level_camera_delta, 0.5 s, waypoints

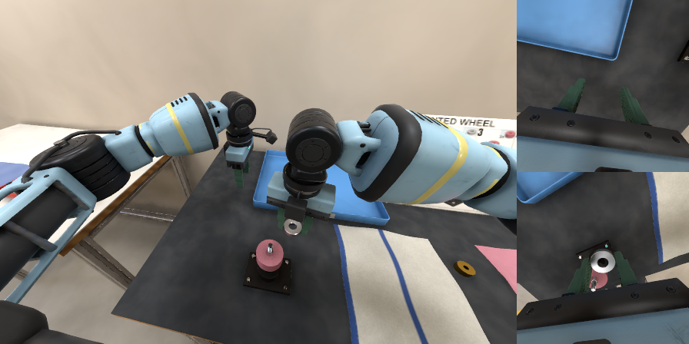R 75 324 218, 0 100 0, 93 0 -37, 39. L -48 348 413, 1 100 0, -21 0 -98, 59. Base. Camera 1315, 0 63 78, 100 0 0

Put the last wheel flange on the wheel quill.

R456470476499500500461 L500500500 B500500500
